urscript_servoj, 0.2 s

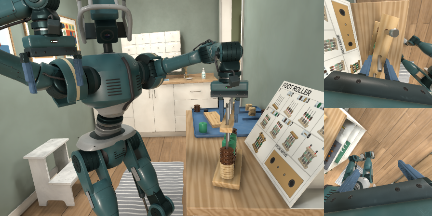R joints 17 119 19 123 -45 102 -141, 259 -326 345, 0 0 -100, 0 -100 0, 110. L joints 105 18 -100 72 -75 89 -17, 540 80 187, 0 0 -100, -94 -35 0, 33. Torso joints 408. Base. Camera 841 -560 408, -66 71 -25, 74 67 -7
servoj([0.2914, 2.0806, 0.3368, 2.1470, -0.7883, 1.7759, -2.4680]) # right
rq_move(0) # right
servoj([1.8250, 0.3164, -1.7481, 1.2584, -1.3133, 1.5561, -0.2925]) # left
rq_move(179) # left
set_torso([0.408])
set_base([0.000, 0.000, 0.0000])

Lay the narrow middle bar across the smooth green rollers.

servoj([1.8154, 0.3152, -1.7516, 1.2619, -1.3196, 1.5459, -0.2885]) # left
rq_move(255) # left
